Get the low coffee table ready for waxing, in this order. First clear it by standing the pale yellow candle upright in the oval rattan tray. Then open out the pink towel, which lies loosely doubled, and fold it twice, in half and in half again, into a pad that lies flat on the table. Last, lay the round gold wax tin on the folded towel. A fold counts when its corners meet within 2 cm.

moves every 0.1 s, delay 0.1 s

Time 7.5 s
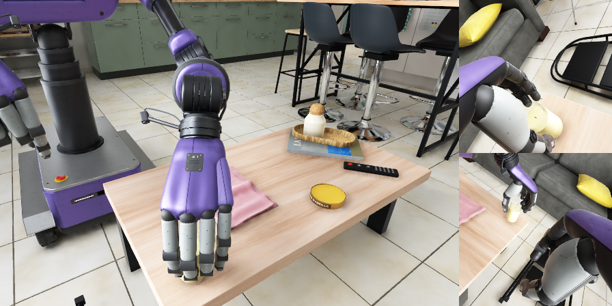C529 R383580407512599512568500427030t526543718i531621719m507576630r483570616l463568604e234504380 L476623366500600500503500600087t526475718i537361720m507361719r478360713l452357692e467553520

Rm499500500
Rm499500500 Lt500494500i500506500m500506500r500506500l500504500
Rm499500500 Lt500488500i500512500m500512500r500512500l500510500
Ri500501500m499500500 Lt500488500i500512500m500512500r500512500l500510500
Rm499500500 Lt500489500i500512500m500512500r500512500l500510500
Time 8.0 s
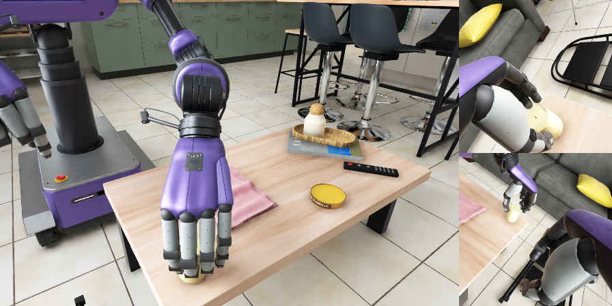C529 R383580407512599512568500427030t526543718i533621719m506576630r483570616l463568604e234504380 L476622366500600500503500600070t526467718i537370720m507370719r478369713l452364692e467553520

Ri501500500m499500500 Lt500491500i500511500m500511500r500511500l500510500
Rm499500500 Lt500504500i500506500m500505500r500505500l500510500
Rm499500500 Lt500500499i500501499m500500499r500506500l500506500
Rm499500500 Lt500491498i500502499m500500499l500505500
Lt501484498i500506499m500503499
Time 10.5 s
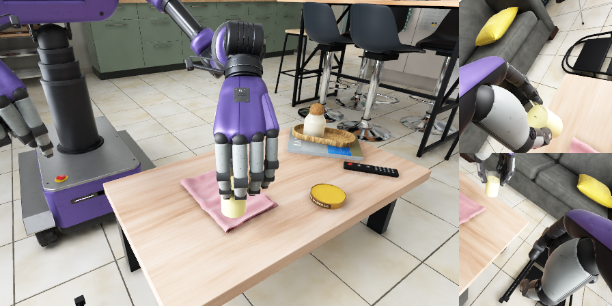C529 R383580407512599512568500427030t526543718i536622720m503576629r483570616l463568604e234504380 L502598396501600498503502600053t527460718i537381719m507380719r478386713l452382692e488554545

R502500502500500499500 L537498543
R509501507 L537498543
R519504514501501499500 L537498542
R530507521501502499500e541516499 L538499542
R536510525501503499500e550519500 L538499543
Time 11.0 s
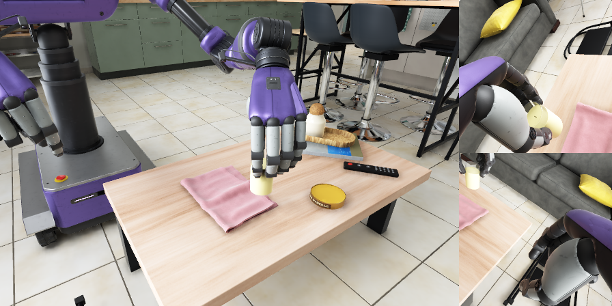C529 R389581410514598513568500426030t526543718i536622720m503576629r483570616l463568604e238506380 L522598418500600498503502600053t527460718i537381719m507380719r478386713l452382692e497554564

R541510529501503498500e553521503 L537498543
R543511530501503497500e553523507 L537498543
R544510531501503497500e553524510 L537498542
R544511531501503497500e552524513 L538498543t500484497m501507498
R544512531501503497500e550523515 L537499543
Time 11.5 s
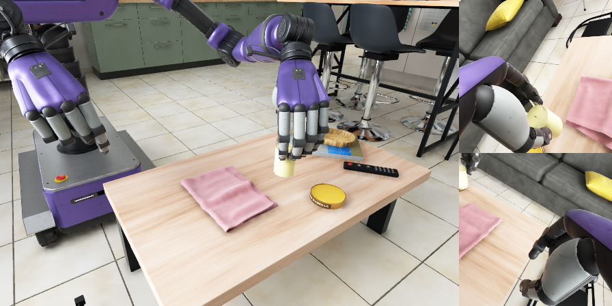C529 R409586423517597516564501423030t526543718i536622720m503576629r483570616l463568604e266516381 L540597437500600498503502600053t527460718i537381719m507380719r478386713l452382692e504551583

R544511531501503496500e547522518 L537498543
R543510531501503496500e545522520 L537498543
R543510530501503496500e543521522 L538498543
R544511530501503496500e542520524 L538499544
R544510530501503495500e541519526 L538498544
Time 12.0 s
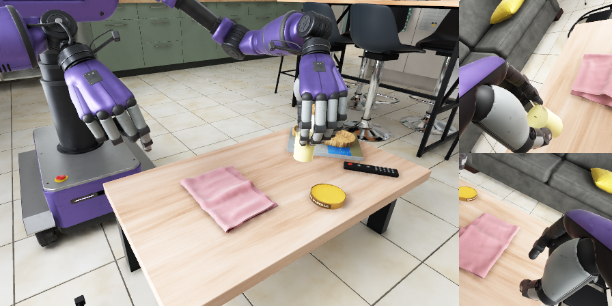C529 R435594440521596518559502420030t526543718i536622720m503576629r483570616l463568604e292526390 L561597462500600498504502600053t526460718i537381719m507380719r478386713l452382692e508546598

R543511531501504495500e539519527 L537498543
R543511530500504495500e538518529 L536498543
R543510530500503495500e537517531 L537498543
R543510531501503495500e535516532 L537497543
R543511531501504495500e534515534 L537498544
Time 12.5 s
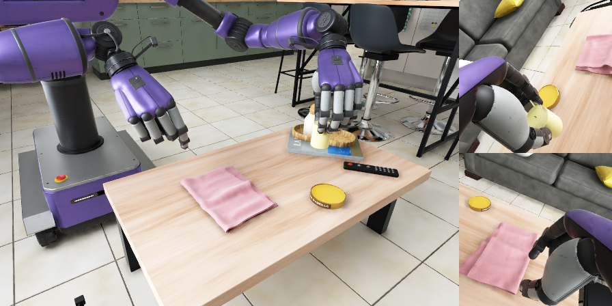C529 R459600456526595519555502417030t526543718i536622720m503576629r483570616l463568604e315533405 L581597484500600498504502600053t526460718i537381719m507380719r478386713l452382692e512540609

R543511530501504495500e533513536 L535500544
R543510530501503495500e532512537 L534499545
R543510530501503495500e531511538 L532498546
R543511529500504495500e530510540 L530498548
R541511529500504494500e528508540 L528499548
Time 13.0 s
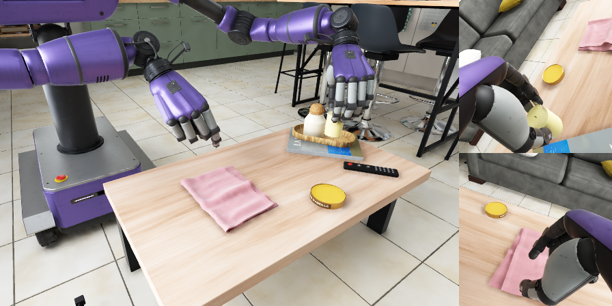C529 R483606471530593521550503414030t526543718i536622720m503576629r483570616l463568604e335537424 L600597507500600498504502600053t526460718i537381719m507380719r478386713l452382692e514534616

R536513526500503495500e524508539 L527498548
R531517521500503495500e518509535 L526499548
R521522515e510511528 L524502547
R512526509500502496500e503513520 L520506541
R505525503e497513512 L514513529
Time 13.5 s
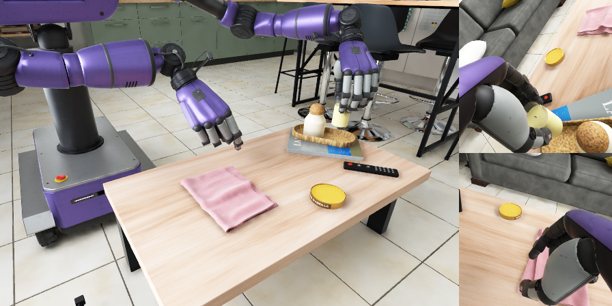C529 R500616483534592521547503412030t526543718i536622720m503576629r483570616l463568604e349540443 L614597531500600498504502600053t526460718i537381719m507380719r478386713l452382692e516528622

R500522500e495512508 L508518517
R498515500e495509505 L502519507
R498510500e497506504 L499514502
L498506500
R499501500
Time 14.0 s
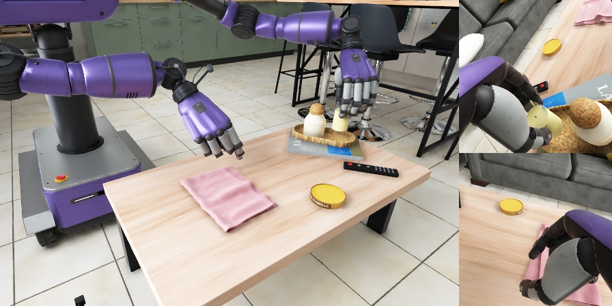C529 R501626483537591521546501411030t526543718i536622720m503576629r483570616l463568604e348544447 L618606538499600499503501600053t526460718i537381719m507380719r478386713l452382692e517527620

hold
hold
hold
hold
hold
hold
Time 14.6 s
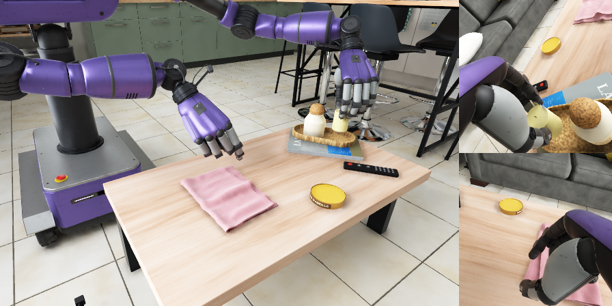C529 R501626483537591520546501411030t526543718i536622720m503576629r483570616l463568604e348544447 L618606538500600500503500600053t526460718i537381719m507380719r478386713l452382692e517528620

hold
R499499500
hold
hold
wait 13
Lt502484497
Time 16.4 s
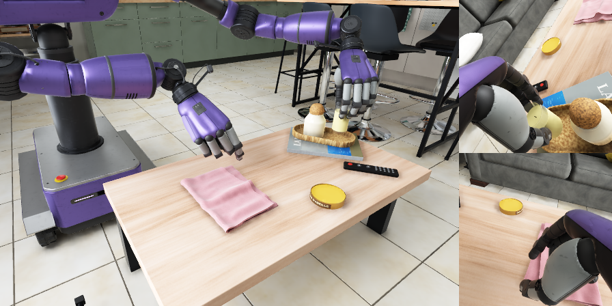C529 R501626483537591520546501411030t526543718i536622720m503576629r483570616l463568604e348544447 L618606538500600500503500600053t526460718i537381719m507380719r478386713l452382692e517528620

L499499501
L499505500
L499511499
L498515499
L499514499
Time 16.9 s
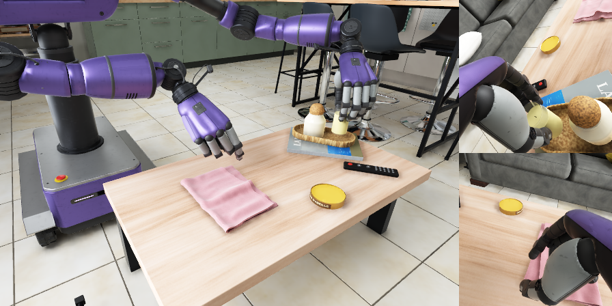C529 R501626483537591520546501411030t526543718i536622720m503576629r483570616l463568604e348544447 L618610537499600500503500600053t527460718i537381719m507380719r478386713l452382692e517528619

L499511501
L499509501
L498507501
L498504500
L498501501
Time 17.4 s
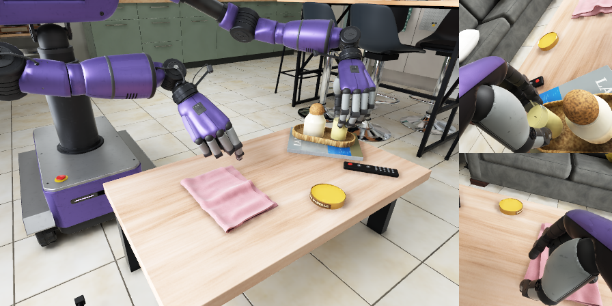C529 R501626483537591520546501411030t526543718i536622720m503576629r483570616l463568604e348544447 L618616537499600500503500600053t527460718i537381719m507380719r478386713l452382692e516530616

hold
hold
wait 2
Lt500489498i500507498m500505498
Rr499500500 Lt500497500i500502500m500501500
Lt500501500i500499500m500499500r500499500l500499500
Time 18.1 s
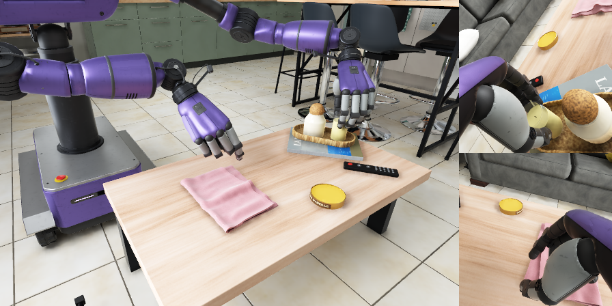C529 R501626483537591520546501411030t526543718i536622720m503576629r483570616l463568604e348544447 L618617537500600500503500600054t527460718i537381719m507380719r478386713l452382692e516531616

Lt500502500i500498500m500498500r500497500l500497500
Rm499501501 Lt500503500i500496500m500497500r500496500l500496500
L499499501t500503500i500495500m500495500r500494500l500494500
Rr500501500 Lt500511500i500487500m500487500r500484500l500480500
Li500487500m500487500r500484500l500481500
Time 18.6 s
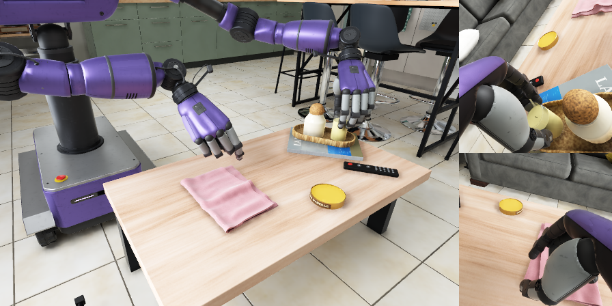C529 R501626483537591520546501411030t526543718i537622720m503576630r482570616l463568604e348544447 L618617537500600500503500600064t527465718i537375720m507374719r478379713l452376692e516531616

Lt500506500r500486500l500487499
hold
hold
hold
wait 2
L498496501
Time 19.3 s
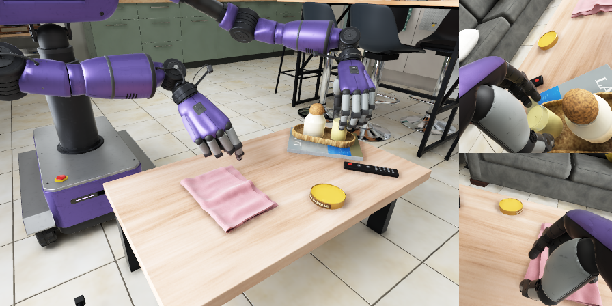C529 R501626483537591520546501411030t526543718i537622720m503576630r482570616l463568604e348544447 L618617537500600500503500600084t527473718i537363720m507363719r478362713l452358691e516531616

L498488501
L499478500
L498465499
L496458498
L494456496
